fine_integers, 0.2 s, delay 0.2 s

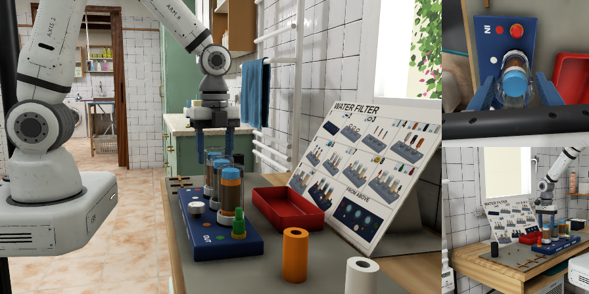R 442 34 140, 0 0 -100, 96 29 0, 59. Base. Camera 421 -762 309, 4 98 -18, 100 -4 0
44195,3409,14038,-18693,-25242,72,5935,0,0,0

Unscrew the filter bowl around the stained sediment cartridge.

44118,3419,14028,-27878,-14432,67,5935,1,0,4
